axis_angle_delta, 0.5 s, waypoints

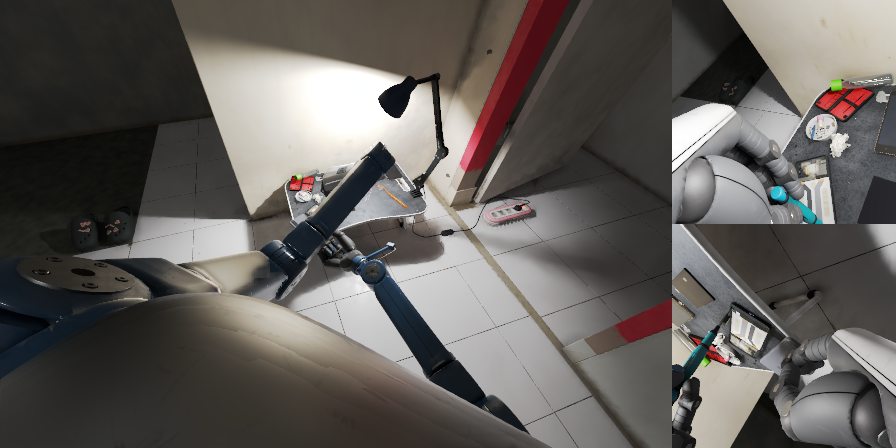R 654 373 364, 32 87 38, 13 35 -93, 0, tips 46 111 135, 41 156 173, 7 57 91, -14 54 83, -31 53 78. L 793 384 382, 6 5 -100, 16 -99 -4, 2, tips 21 -57 176, 34 -79 178, 9 -80 178, -14 -61 79, -32 -60 72. Camera 124 38 1115, 57 31 -76, 47 -88 0

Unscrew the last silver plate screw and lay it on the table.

right position: 0.0 0.0 0.0; thumb: 0.0 0.1 0.0; index: 0.0 0.0 0.0; middle: 0.0 0.0 0.0; ring: 0.0 0.0 0.0; little: 0.0 0.0 0.0
left position: 0.0 -0.3 -0.1; rotation: 0.02 0.04 1.00 14.2; gripper: 0.0; thumb: 0.2 -1.3 -0.5; index: -0.2 0.6 -0.2; middle: 0.0 0.6 -0.2; ring: 0.0 0.0 0.0; little: 0.1 0.0 0.0
